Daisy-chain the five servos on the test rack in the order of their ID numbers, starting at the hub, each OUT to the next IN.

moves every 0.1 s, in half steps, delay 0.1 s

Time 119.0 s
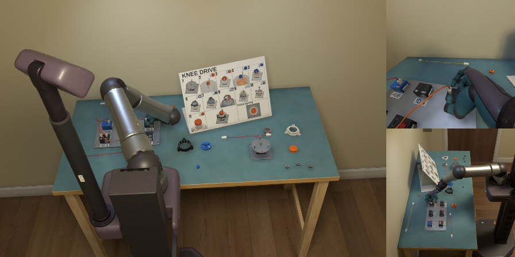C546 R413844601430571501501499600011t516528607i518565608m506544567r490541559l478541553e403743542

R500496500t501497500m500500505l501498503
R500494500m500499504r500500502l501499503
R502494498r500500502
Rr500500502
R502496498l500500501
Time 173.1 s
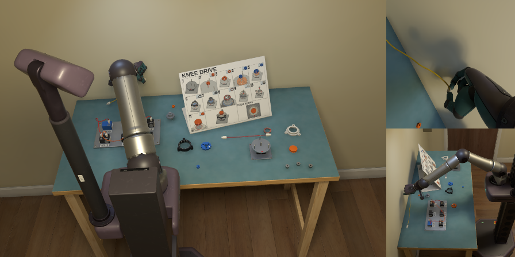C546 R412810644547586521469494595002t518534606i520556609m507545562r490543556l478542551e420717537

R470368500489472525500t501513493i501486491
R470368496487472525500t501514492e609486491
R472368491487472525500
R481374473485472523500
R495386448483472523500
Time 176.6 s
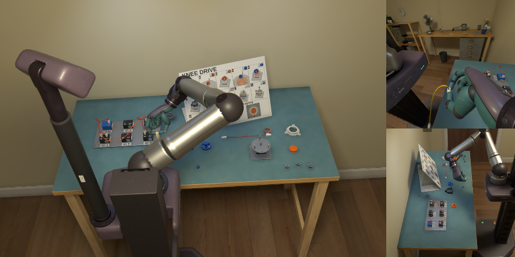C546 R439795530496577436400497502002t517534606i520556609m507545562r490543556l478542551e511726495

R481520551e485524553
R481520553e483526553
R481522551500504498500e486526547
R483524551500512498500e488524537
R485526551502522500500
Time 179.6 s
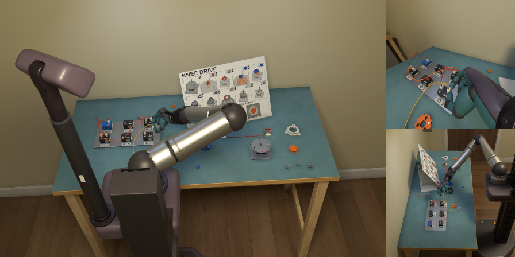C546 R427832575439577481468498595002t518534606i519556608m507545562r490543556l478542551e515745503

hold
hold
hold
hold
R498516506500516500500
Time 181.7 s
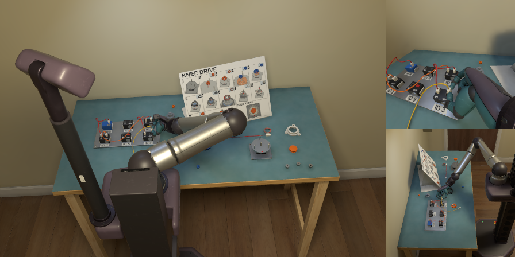C546 R423840579433574499496498600002t517534606i518557608m507545562r490543556l478542551e515754505

R490506499502496504500
R494506498
R498506498
R498506498500500500500
R498508498
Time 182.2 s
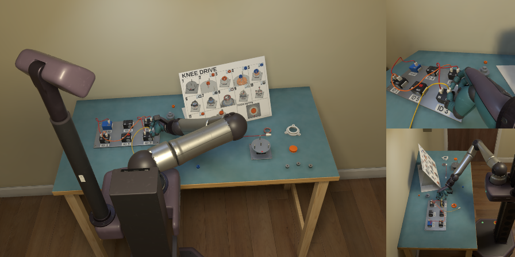C546 R421842580431572497492497600002t517534606i518557608m507545562r490543556l478542551e516759504

hold
R498504498
Rt500506497i502492496
Rt500508496i502491495
Rt500509495i502490494
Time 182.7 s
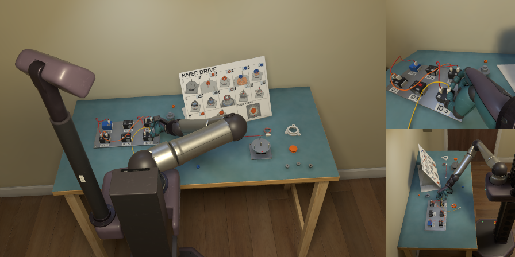C546 R421843580431572497493498600002t517534606i518556608m507545562r490543556l478542551e516760505

Rt501511494i502488493
Rt501512494i502487493
R498502498t502517490i504483489m500500501
R498504498t502518489i504482488
R496506496500496500500t502519488i504481487
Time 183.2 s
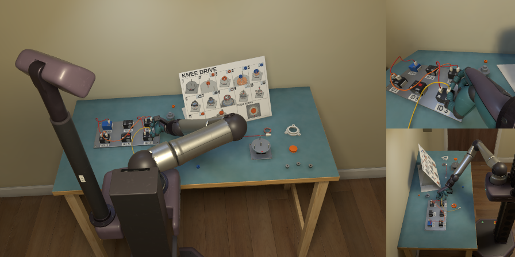C546 R421843580431572497493498600002t517534606i519556608m507545562r490543556l478542551e516760505

R496506496500486500500
R496508496500488500500
R496506496500502500500
R496506496500524500500
R494506496500538500500
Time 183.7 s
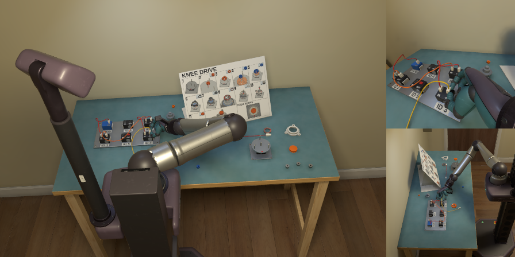C546 R421843579431572494488497599001t517535606i518556608m507545563r490543556l478542551e516760505

R494506496
R494504498500502500500
R494506500500476500500
R496506500500462500500
hold
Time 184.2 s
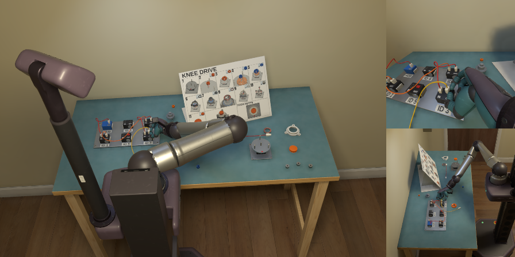C546 R421844580430572503501497600001t517535606i519556608m507545563r490543556l478542551e516761504

R496506496500498500500
R496506494500516500500
hold
hold
hold
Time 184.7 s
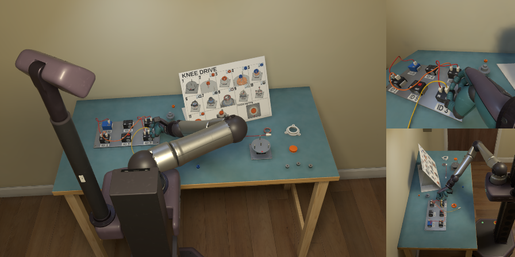C546 R421844580430572498494497600001t517535606i519556608m507545563r490543556l478542551e516762504

hold
R496500498t501518489i504482489
R496494498t501516490i504484490
R498488498t501515491i503485491
R500482498498500498500t501514492i503486491
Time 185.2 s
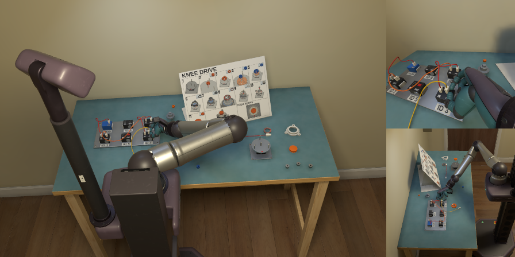C546 R421844580430572499495497600001t517535606i519555609m507545563r490543556l478542551e516761504

R506478498500496492500t500510494i502489493m500500499
R508478500501492486500t499505497i501493496
R512484503503484478500
R516488505504480470500t501505497
R520494505504476464500
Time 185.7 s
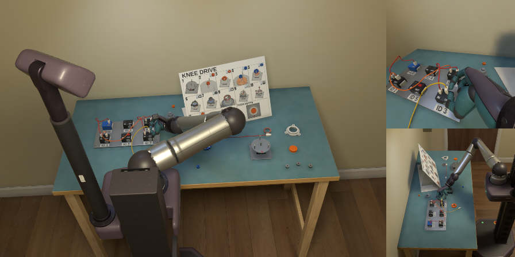C546 R422840580435576496491497600000t516535606i519556609m507545562r490543556l478542551e514752507

R520496505506474460500t502504499i501496498
R520498507508472460500t502504499i501496498m500500501
R520500507510472460500t502505499i501495498
R520502507512472463500t501507497i501493496
R520504505514474463500t501509496i501492495
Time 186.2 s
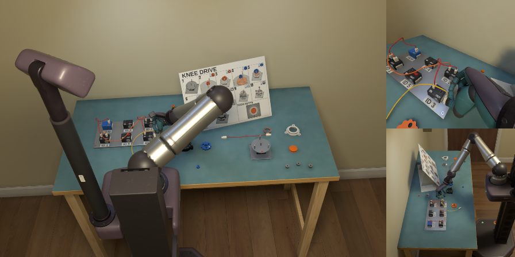C546 R427840581459591490472498596000t517539605i520550607m507545563r490543556l478542551e502733515

R520504505514474463500t502510495i502491494
R516502503511478471500t502511495i501490494
hold
hold
Rt501506497i501495496m500501498r500501498l500501499
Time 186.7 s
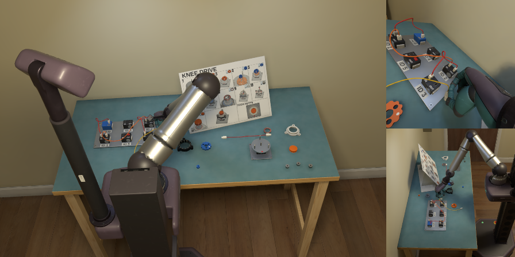C546 R432841582482598493457498590000t517540605i520549607m507545563r490543556l478542551e492723520

Rt501501499i501499499m500501497l500501498
Rt500499500i500501500m500499500r500500501l501499500
Rt501499500m500498504r500499503l501498503
Ri500500499m500498505r500498504l501498504
Rm500499504r500499503
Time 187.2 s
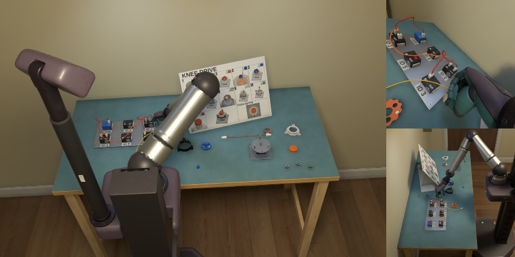C546 R432841582483598493455499590000t517539605i520551608m507545562r490543556l478542551e492723520

Rt501504498i501497498m500500503r500499503l501499502
Rt501506497i501494497
R497496490502506496500t500502498i500499498m500500502r500500502l500500502
R491492480504514492500t500494502i499508500m500500505r500498503l500500502
R484492469507522488500t500489500i498516501m500500506r500499505
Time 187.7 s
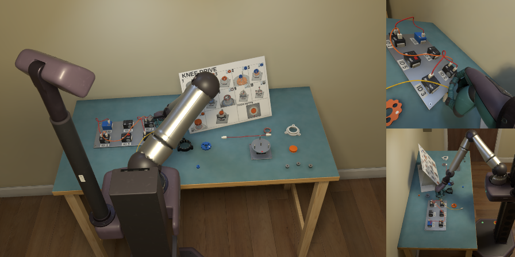C546 R432841582484598493456499590000t518540604i521550607m507544567r490542560l479540554e492723520

R482494463507530484500t500489501i498516502m500500506r500499505l500500502
R480498459507536480500t500491501i498510501r500500502
R482498457507540476500r500500502l500500502
R482498457507542476500r500500501
R482498457507542474500
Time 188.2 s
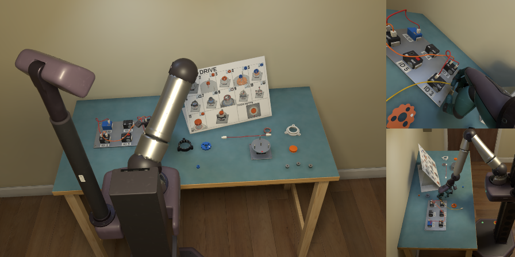C546 R429841576492600499473498596013t517528606i518567608m507544574r490540565l478540557e471710526

R482498457505540474500
R482500457503540474500t500501500i500499500l501499501
R482500457501540474500
R482500457499542474500e386500502
R482500457497542474500e398504499
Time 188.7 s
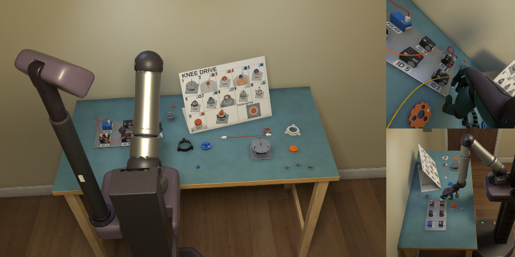C546 R426841567511599503505496600014t518527606i517567608m507544575r490540566l479539559e442705529

R482500457495542476500e410510499
R480502457493540476500
R480502457493540478500
R480502457491540478500
R480502455491542478500
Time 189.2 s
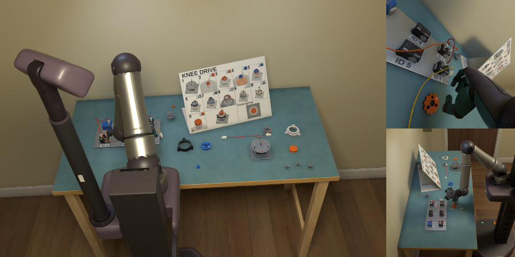C546 R422840558528596495533495594013t518527606i517567608m507544575r490540566l479539559e423706529

R480502457489542477500
R480502457489540479500
R480502457487540479500
R480502457485540481500
R482502459485542481500
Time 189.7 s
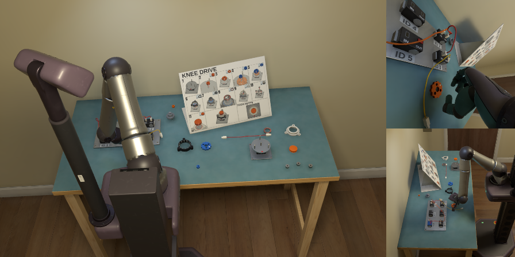C546 R419841549539590478559494581013t518527606i517567608m507544575r490540566l479539559e415712531

R482504459483542483500
R484504459483540483500
R482506459483540485500
R482510459483538485500
R484514461483538487500
